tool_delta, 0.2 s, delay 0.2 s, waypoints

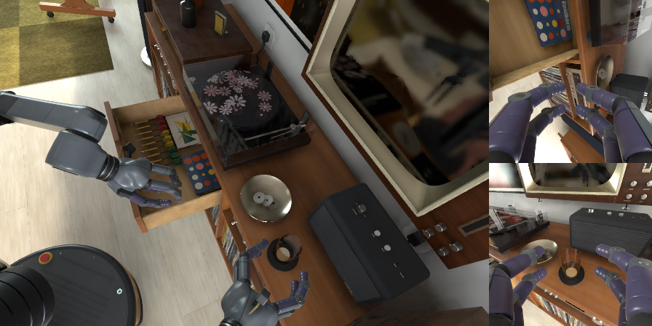R 169 655 144, 59 35 73, 78 -1 -62, 90, tips 22 -54 176, 22 54 176, -22 54 176, -22 -55 176. L -106 710 340, 68 73 8, 73 -68 9, 18, tips 22 19 176, 22 -18 175, -22 -18 175, -22 18 176. Camera 965, 11 84 54, 99 -14 0

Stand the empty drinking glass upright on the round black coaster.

done
